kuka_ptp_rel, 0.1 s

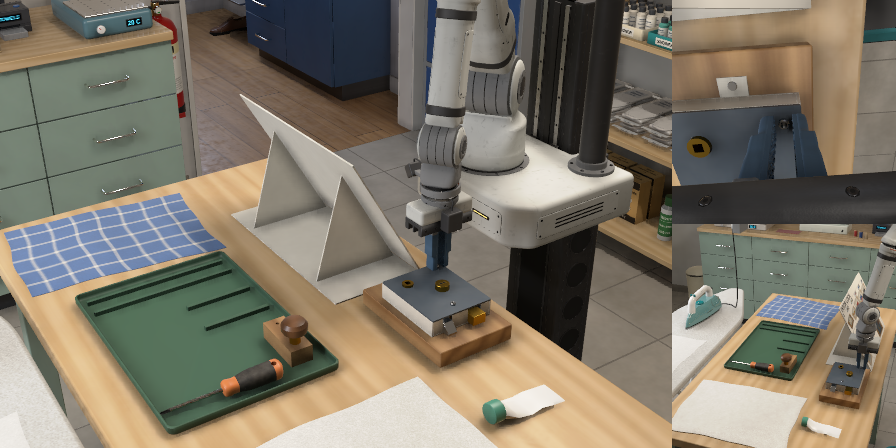R joints -35 23 141 0 15 -55, 333 188 82, 1 1 -100, -100 0 -1, 13. Torso joints 609. Base. Camera 1240 1314 933, -46 -75 -47, -84 54 -2

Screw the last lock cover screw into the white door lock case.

PTP_REL {A1 0.22, A2 0.06, A3 0.04, A4 1.49, A5 -0.31, A6 -3.79}
